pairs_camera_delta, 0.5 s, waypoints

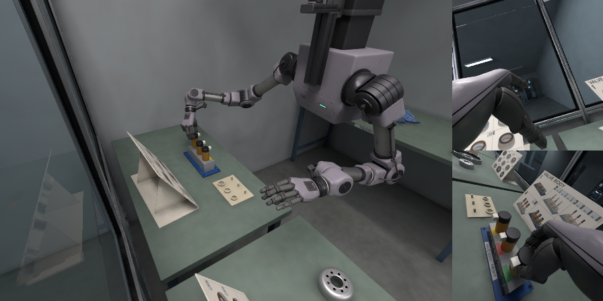R -186 -85 1312, 17 86 48, -29 51 -81, 33, tips 15 20 124, 22 68 125, 5 68 125, -12 43 55, -28 40 51. L 143 149 703, -82 52 26, 50 40 77, 96, tips 15 12 123, 26 -105 124, 5 -106 125, -16 -106 122, -40 -102 103. Base. Camera 786, 0 -84 -54

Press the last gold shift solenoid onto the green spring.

R: position x=+0 y=+4 z=+3 rotation rx=-0.5 ry=+0.6 rz=+0.0 grip=-15 thumb thumb_x=+3 thumb_y=+28 thumb_z=-8 index index_x=-1 index_y=-15 index_z=-4 middle middle_x=+0 middle_y=-14 middle_z=-5 ring ring_x=+0 ring_y=+0 ring_z=+0 little little_x=+0 little_y=-1 little_z=+1 | L: position x=+0 y=+0 z=+0 | base forward=+0 left=+0 turn_left=+0.0
